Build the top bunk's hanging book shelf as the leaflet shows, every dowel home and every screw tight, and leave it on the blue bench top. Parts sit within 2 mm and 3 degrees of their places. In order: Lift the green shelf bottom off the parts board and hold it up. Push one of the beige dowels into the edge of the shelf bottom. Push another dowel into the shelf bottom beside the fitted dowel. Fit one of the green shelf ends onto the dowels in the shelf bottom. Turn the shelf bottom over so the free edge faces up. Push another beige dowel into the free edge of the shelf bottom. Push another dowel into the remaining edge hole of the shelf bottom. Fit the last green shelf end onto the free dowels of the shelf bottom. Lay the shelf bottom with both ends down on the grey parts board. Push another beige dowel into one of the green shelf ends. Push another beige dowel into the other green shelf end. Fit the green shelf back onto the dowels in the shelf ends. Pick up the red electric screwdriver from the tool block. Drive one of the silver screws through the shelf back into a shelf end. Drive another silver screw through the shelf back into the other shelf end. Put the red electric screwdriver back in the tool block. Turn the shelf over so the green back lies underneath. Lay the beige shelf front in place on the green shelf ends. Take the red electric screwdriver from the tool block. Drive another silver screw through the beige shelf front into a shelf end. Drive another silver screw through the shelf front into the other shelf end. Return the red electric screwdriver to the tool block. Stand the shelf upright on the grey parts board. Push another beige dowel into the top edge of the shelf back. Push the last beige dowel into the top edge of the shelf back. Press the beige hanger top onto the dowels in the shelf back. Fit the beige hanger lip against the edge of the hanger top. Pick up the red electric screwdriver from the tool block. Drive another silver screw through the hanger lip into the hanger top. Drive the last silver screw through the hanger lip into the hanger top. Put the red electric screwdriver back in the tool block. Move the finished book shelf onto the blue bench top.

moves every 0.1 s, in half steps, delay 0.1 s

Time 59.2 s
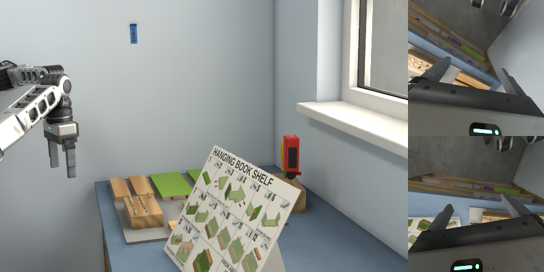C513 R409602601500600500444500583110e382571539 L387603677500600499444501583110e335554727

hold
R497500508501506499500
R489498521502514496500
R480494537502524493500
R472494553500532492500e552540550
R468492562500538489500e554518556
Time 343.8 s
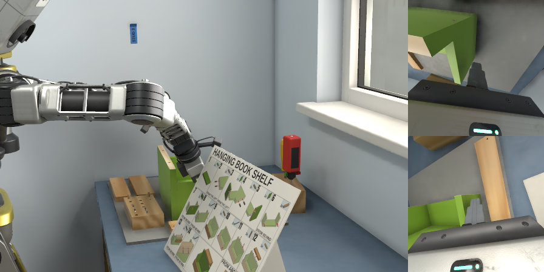C513 R503630640538585536523529407000e468552557 L480631723531593481497521598000e393573719

R505524506e501514513 L507524499
hold
L500500500
hold
hold
hold
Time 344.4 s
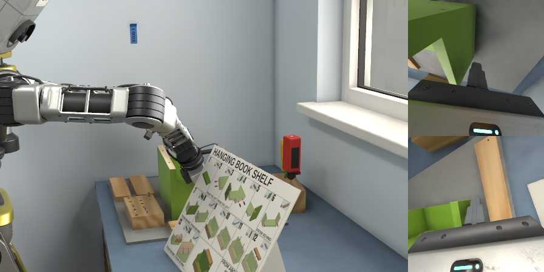C513 R504633641539584537523530407000e468554559 L481634723532593481497521598000e394574718

hold
R494504500499506501500 L507504493502502496500
R489506502499510501500 L516506488502506493500
R487504509499508501500 L518506484502506496500
R489500515 L513504485500504497500
R491498517 L511502482
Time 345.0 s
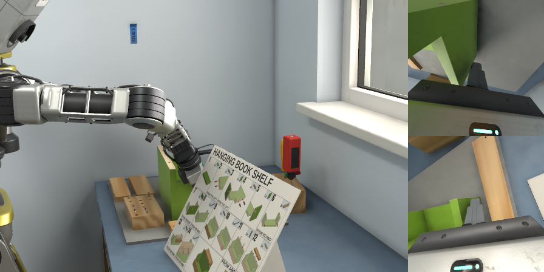C513 R502634642540585534518529406000e468555561 L483636721534592481501520598000e395575716

R491498522 L505500482
L507500475500502500500
R492498518 L508500468
R492498518
R492494518 L510498469
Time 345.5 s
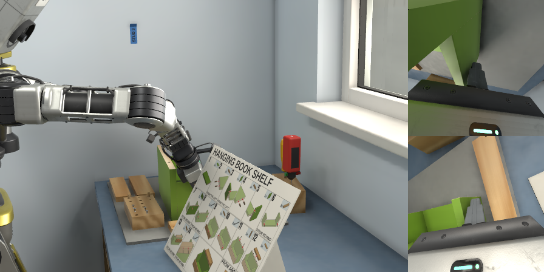C513 R502634643541586531517527405000e468555562 L484636720534592483500518598000e395575716

R493480522 L511484471
R496464525 L514468474494504497500
R499452528507494499500 L514456477
R499450528509494498500 L511456476496504496500
R504450534510494496500 L514456479496502496500
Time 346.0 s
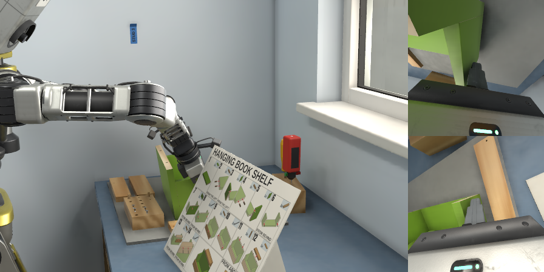C513 R503629643541586531518526405000e468552561 L485630720535592484499518598000e395573718

R511446539509492495500e500474511 L518454487495502494500
R517444545509492492500 L520452490496502493500e510476502
R518444549509492489500 L522454491496500493500
R516452550510492491500 L524460494498500491500
R509464549510492493500 L519470491496502493500
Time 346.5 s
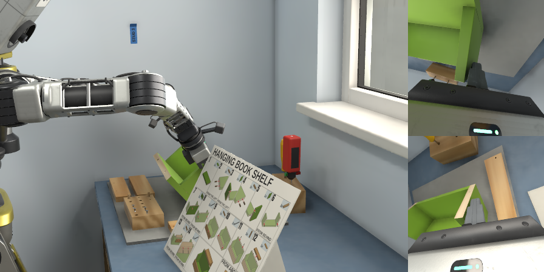C513 R509618648546582534523526406000e468547564 L488620724540591486496517598000e396568719

R487480536508494500500 L501484480494504500500
R464492520504496507500 L482494468493504507500
R451498512504496513500 L472502463493506510500
R453500511504496513500 L470504465493506510500
R460502512505496512500 L474504466491504508500
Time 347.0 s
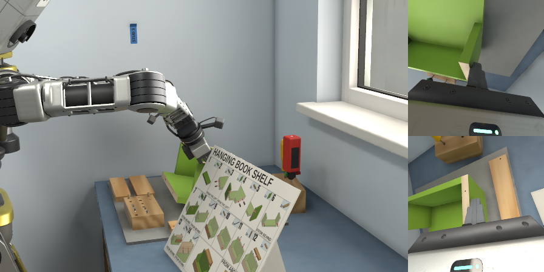C513 R505618649542584534523526406000e468547564 L483620725535593486495517598000e393568721

R464504514505496509500 L480504467491504505500
R467504514507496507500 L483506467493504504500
R467506514507496507500 L483512470493506504500
R473506514507498507500 L484514471491506505500
R474506513507498507500 L487512471
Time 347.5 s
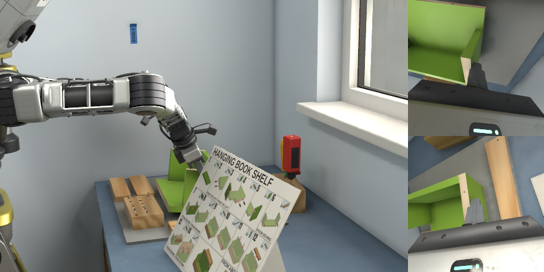C513 R498623647536588532521526406000e468548563 L476624723528595484493519598000e390570723

R475502515505496506500 L490508471491504502500
R480498513507496505500 L490506477
R490496507 L491508490494504503500
R499496499 L490508504
R505496490 L489508515
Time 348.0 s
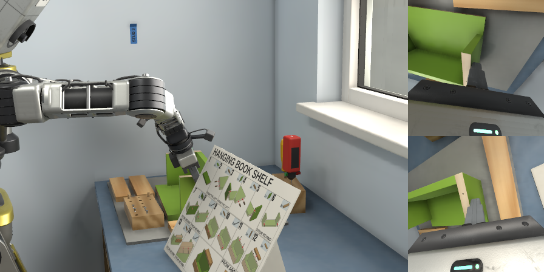C513 R495626646532589532520527406000e468550561 L474625722526595481494521598000e388571724

R506494486e498492477 L486508523
R505498487 L492500518
L498500507
hold
hold
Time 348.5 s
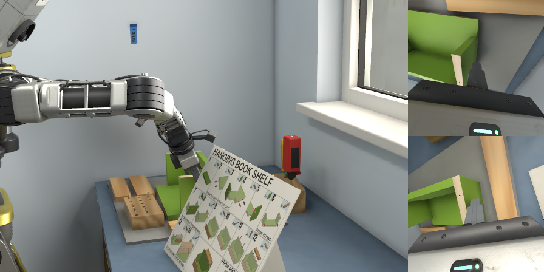C513 R495625643532588535521529407000e468549558 L472626726525595480494522597000e387571724

R499472496496498501500 L499474499503506500500
R499440490491496502500 L496448496507512499500
R501412486490492504500 L493420493513516499500
R501400483489492502500 L492406491514520501500e497452514
R502392482487492504500 L492400491516524499500
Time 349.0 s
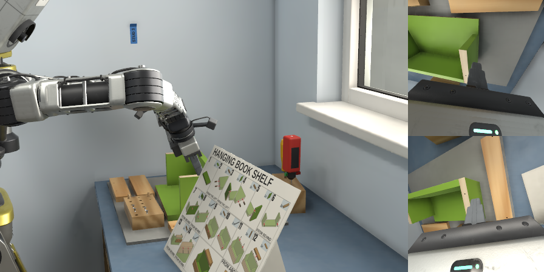C513 R496611641529590531524524406000e467540555 L471613725524596484504516599000e386564727

R501394475486492505500e488444490 L491402487517524501500
R505402455484490504500 L484406474518524502500
R510418431484490504500 L475418455518528502500
R514446409486490505500 L464440438517528504500
R517470397486490505500 L458462425515526505500
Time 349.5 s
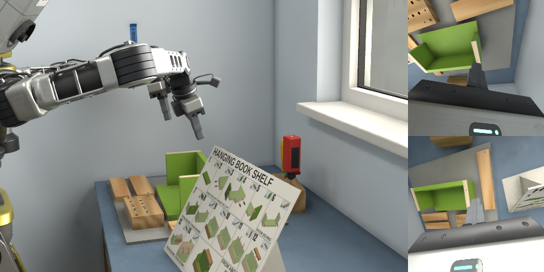C513 R497586628524595521532513406000e462530546 L466589717521598495527500596000e386553729

R517484392486490505500 L454478415514524503500
R517488389488492505500 L451488412514524503500
R516492387488492505500e471504437 L451492412514524503500e507488496
R517492392487492504500 L454492415513522505500e516488494
R515492410490492504500 L463494431510518505500e519490491
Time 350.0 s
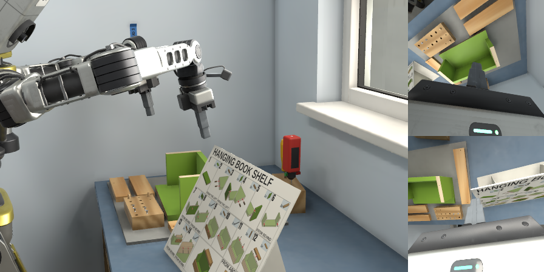C513 R501582599518598512540504408000e455531528 L453584694518598505549487586000e386551728

R510496434493494504500e488504478 L472496449506512503500e515492489
R506498465494498503500e492508486 L486498473503506503500
hold
hold
hold
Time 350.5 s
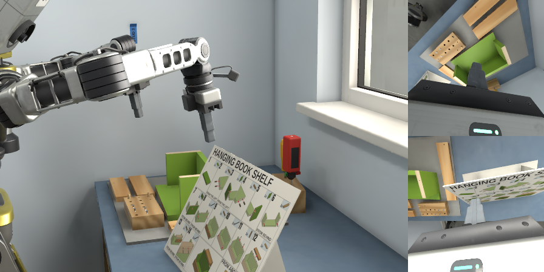C513 R503581587516598508543500410000e453533524 L449583685516598508555484582000e388549727

B500500499
B500500489
B500500473
R502500496 L501500499 B500500462
B500500462
